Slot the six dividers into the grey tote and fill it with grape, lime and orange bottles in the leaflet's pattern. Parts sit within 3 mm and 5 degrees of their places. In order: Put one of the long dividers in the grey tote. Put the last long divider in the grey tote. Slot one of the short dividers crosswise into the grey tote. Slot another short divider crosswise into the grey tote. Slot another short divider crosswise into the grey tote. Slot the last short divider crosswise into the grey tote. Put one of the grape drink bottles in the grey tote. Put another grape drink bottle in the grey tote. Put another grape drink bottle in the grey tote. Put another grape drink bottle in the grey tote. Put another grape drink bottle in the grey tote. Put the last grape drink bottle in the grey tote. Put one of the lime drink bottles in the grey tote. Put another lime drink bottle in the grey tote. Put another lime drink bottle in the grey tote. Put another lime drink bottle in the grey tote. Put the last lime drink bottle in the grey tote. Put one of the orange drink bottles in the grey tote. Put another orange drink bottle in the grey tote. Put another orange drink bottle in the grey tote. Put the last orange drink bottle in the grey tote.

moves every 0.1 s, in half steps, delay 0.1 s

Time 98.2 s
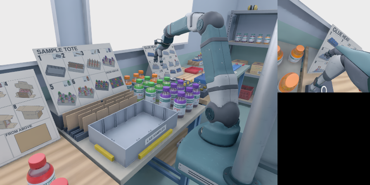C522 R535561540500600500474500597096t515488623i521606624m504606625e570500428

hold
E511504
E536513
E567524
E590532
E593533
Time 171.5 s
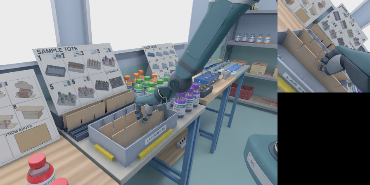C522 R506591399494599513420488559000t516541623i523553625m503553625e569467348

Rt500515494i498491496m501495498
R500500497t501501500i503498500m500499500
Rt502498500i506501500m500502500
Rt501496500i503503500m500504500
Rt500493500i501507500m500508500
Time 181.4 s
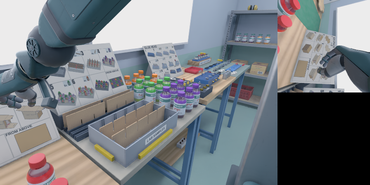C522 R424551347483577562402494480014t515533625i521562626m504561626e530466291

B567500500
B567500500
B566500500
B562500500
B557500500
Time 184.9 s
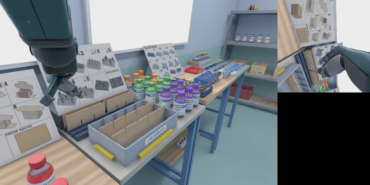C522 R453551369530577557416494554014t515533625i521562626m504561626e488466254

hold
R498502508i500499500
R498508518
R495514532
R493518546
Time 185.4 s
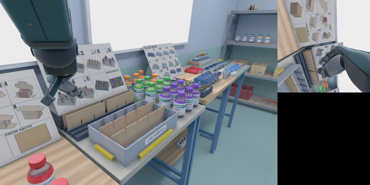C522 R453553371531577557416494554013t515533625i521561626m504561626e487467255

R491522554500502500500
R489522556
R491522554
R490520553
R490522553501502502500
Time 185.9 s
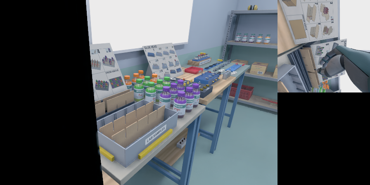C522 R450558386531577556417494555013t515533625i521561626m504561626e484475268

R491524554
R491524554
R489522556
R490524550
R493526546
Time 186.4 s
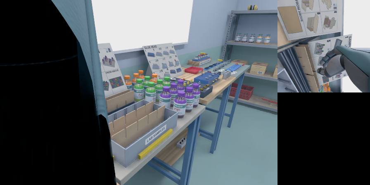C522 R447565401532577555417494556013t515533625i521561626m504561626e480486280

R493528539503500501500
R494528533
R496528529500500500500
R496530527
R495530525
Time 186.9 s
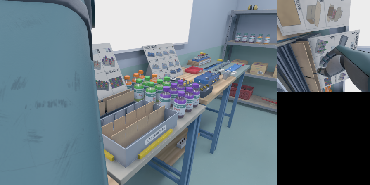C522 R446573411532577555418494557013t515533625i521561626m504561626e478497289

R495530525
R496528522501500502500
R497526521
R498520516
R497512509
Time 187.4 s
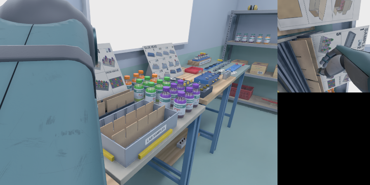C522 R445580417532577555418494557013t515533625i521561626m504561626e477507294

R498504504500500500500
hold
hold
R500504500
R500508500
R501510502
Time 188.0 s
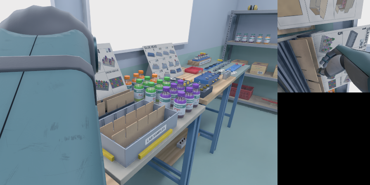C522 R445581418532577555418494557013t515533625i521561626m504561626e477510296

R501512502
R501512502
R501510502
R503510501
R503510501
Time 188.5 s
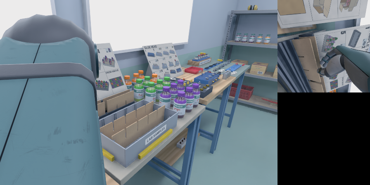C522 R445585418533577555418494557013t515533625i521561626m504561626e477512296

R500510500
R500512500
R500512500
R500510500
R500510500
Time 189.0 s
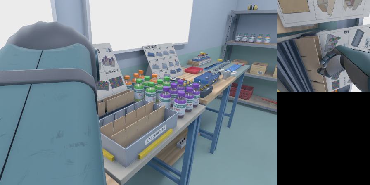C522 R445588419533577555418494557013t515533625i521561626m504561626e476514297

R500510500
R500510500
R500508500
R500508500
R502508499
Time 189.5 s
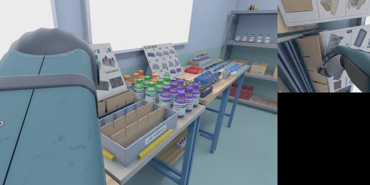C522 R445590419533577555418494557013t515533625i521561626m504561626e476515298

R502510499500500500500m500499500
hold
R500500500
hold
hold
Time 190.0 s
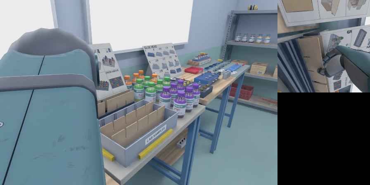C522 R445591419532576556418493557013t515533625i521561625m504561625e476515298

hold
hold
hold
R503502501
R504504499
R503506498
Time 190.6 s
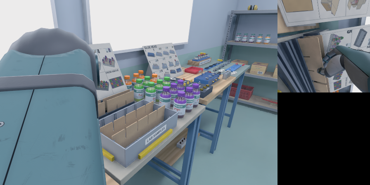C522 R445591419533577555418493557013t515533625i521561625m504560625e476515298

R503506498
Rm500501500
hold
R500500500
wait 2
Rt500506500i500495500m500495500
R498500501
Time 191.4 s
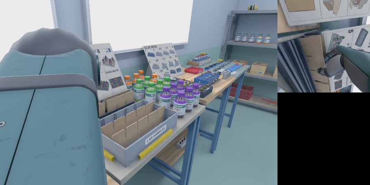C522 R446592418533577555418494557012t515533625i521561626m504560625e477515298

Rt500506500i500494500m500495500
R498500501t500506500i500494500m500495500
Rt500505500i500494500m500495500
R498500501t501512495i499492496m500496498
R498500501t503524488i498485492m500494495
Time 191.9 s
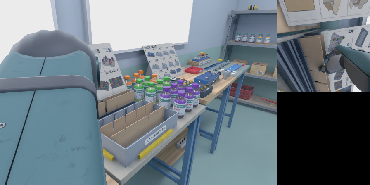C522 R445592419533577555418494557000t515539626i522553626m504553626e476516298

Rt504533482i498480489m501491494
Rt504531484
hold
hold
Rm499490495
R500498500
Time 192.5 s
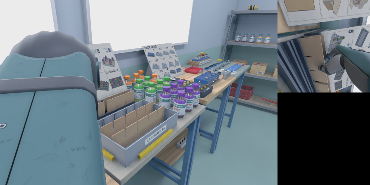C522 R445592419533577555418494557000t515541624i521553625m505554625e476516298

R500496500
R500490500
R500484500
R500482500
R500482500
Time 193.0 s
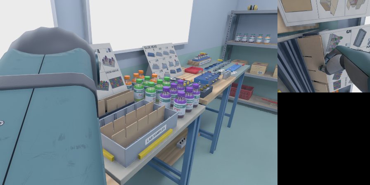C522 R445589419533577555418494557000t515541624i521553625m503553625e476515297

R500478500
R500472500
R500466500
R500462500
R500458500
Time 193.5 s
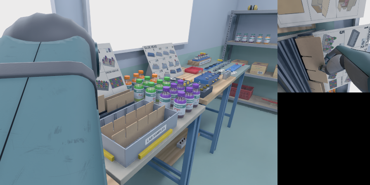C522 R445582419533577555418494557000t515541624i521553625m503553625e477512296

R500456500
R500456500
R502456499
R502458499
R500458500
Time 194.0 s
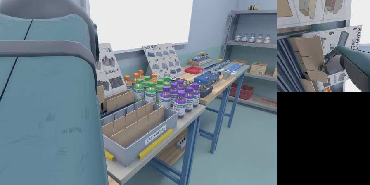C522 R445570419533577555418494557000t515541624i521553625m503553625e477506294

R499466498
R499478498
R500486500
hold
hold
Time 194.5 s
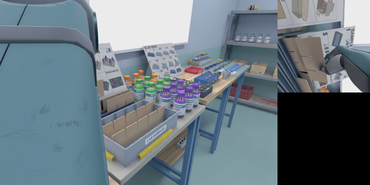C522 R445564419533577555418494557000t515541624i521553625m503553625e478504293

hold
Rt503529485
B497500502
B492500505
B488500509
B485500512
B481500514
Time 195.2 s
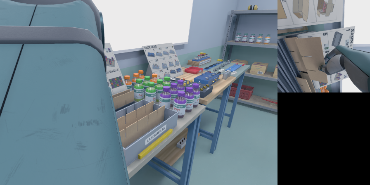C522 R446564418532577556417494556000t515541624i521553625m503553625e480504293

B477500516
B473500519
B469499522
R497500499 B466499525
B463499525
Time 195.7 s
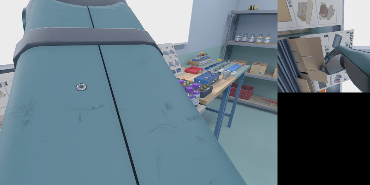C522 R446564416528577558414494550000t515541624i521553625m503553625e488504293

B459499527
B455499531
B453499533
B450498535
B447498538
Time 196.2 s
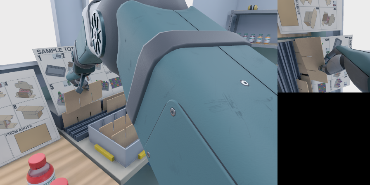C522 R447564412522577560409494541000t515542624i521553625m503553625e503504295

B444498538
B441498539
B439498542
R499500498 B437497544
B435497546
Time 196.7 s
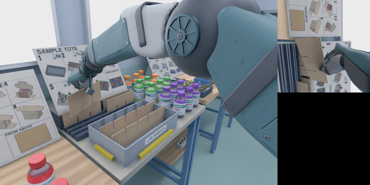C522 R449564408512577563404494527000t515542624i521553625m503553625e522504300

B432497546
B431497547
B429497549
B428496550
B427496551
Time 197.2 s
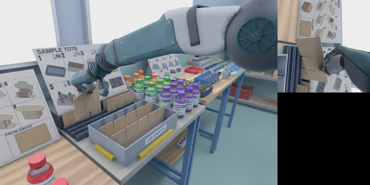C522 R453564402501577564401494509000t515542624i521553625m503553625e544504310

B426496549
B425496549
B425496551
B425496551
B425496551
